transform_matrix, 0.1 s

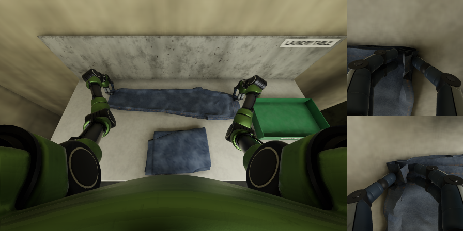R 643 -482 27, 0 0 -100, -100 -3 0, 31, tips 0 -24 145, 12 23 147, -12 23 147. L 701 497 23, 0 0 -100, 100 -4 0, 24, tips 0 21 146, 12 -20 146, -12 -20 147. Base. Head 0 63. Camera 98 0 775, 45 0 -89, 0 -100 0
right matrix: 0.034 -0.999 -0.001 0.643 -0.999 -0.034 0.001 -0.482 -0.001 0.001 -1.000 0.027; gripper: 0.031; thumb: 0.000 -0.024 0.145; index: 0.012 0.023 0.147; middle: -0.012 0.023 0.147
left matrix: 0.038 0.999 0.002 0.701 0.999 -0.038 0.000 0.497 0.000 0.002 -1.000 0.023; gripper: 0.024; thumb: 0.000 0.021 0.146; index: 0.012 -0.020 0.146; middle: -0.012 -0.020 0.147
base: 0.000 0.000 0.000
head: 0.001 1.100

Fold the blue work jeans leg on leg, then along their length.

right matrix: 0.034 -0.999 -0.001 0.643 -0.999 -0.034 0.001 -0.482 -0.001 0.001 -1.000 0.022; thumb: 0.000 -0.025 0.145
left matrix: 0.038 0.999 0.002 0.701 0.999 -0.038 0.000 0.497 0.000 0.002 -1.000 0.018; index: 0.012 -0.020 0.147
